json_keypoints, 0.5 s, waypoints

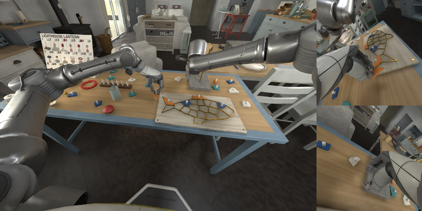R 785 -105 70, 4 -1 -100, 98 -17 4, 35, tips 14 25 134, 26 76 135, 7 77 135, -11 44 71. L 604 81 72, -3 -9 -100, -22 97 -8, 2, tips 17 -40 134, 26 -59 135, 7 -58 136, -12 -47 60. Base. Head 7 45. Camera 136 11 441, 69 9 -71, 13 -99 0
{"right": {"points": [781.1, -104.2, 190.3, 758.2, -100.2, 69.4, 812.4, -109.7, 71.3], "thumb": [14.4, 25.3, 134.1], "index": [25.8, 76.4, 135.5], "middle": [6.7, 76.6, 135.2], "ring": [-10.8, 43.6, 70.8]}, "left": {"points": [607.7, 92.2, 191.1, 601.2, 92.2, 70.7, 606.1, 70.6, 72.5], "thumb": [16.8, -40.2, 134.3], "index": [25.8, -59.4, 135.3], "middle": [7.2, -58.1, 135.6], "ring": [-11.5, -47.0, 60.1]}, "base": [0.0, 0.0, 0.000], "head": [0.126, 0.792]}

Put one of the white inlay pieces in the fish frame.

{"right": {"points": [863.0, -54.4, 170.0, 843.7, -52.9, 48.4, 898.7, -55.9, 52.2], "thumb": [14.2, 25.3, 134.1], "index": [25.8, 76.5, 135.5], "middle": [6.7, 77.0, 135.3], "ring": [-10.4, 43.5, 70.6]}, "left": {"points": [572.8, 37.9, 188.6, 563.3, 31.4, 68.7, 556.7, 12.8, 71.9], "thumb": [16.9, -53.6, 130.1], "index": [23.9, -51.7, 133.2], "middle": [6.7, -51.4, 132.5], "ring": [-11.6, -47.1, 60.2]}, "base": [-0.1, 0.1, 0.000]}
